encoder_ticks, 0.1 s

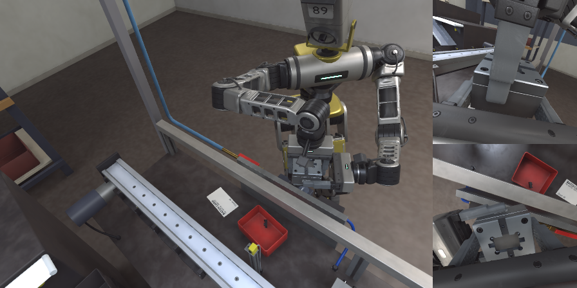R joints 116 37 -99 87 -70 98 64, 475 -182 320, 0 1 -100, -25 -97 -1, 80. L joints 51 -8 -29 68 -84 74 -61, 465 -176 296, -24 -97 -9, -97 24 0, 80. Torso joints 361. Camera 962 -363 967, -70 -9 -71, 4 99 -16
3367,2471,924,3034,1255,3162,2772,80,2633,1953,1713,2820,1095,2894,1351,80,361

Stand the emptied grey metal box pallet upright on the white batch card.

3368,2472,924,3035,1256,3163,2773,70,2635,1953,1714,2818,1101,2898,1347,110,362
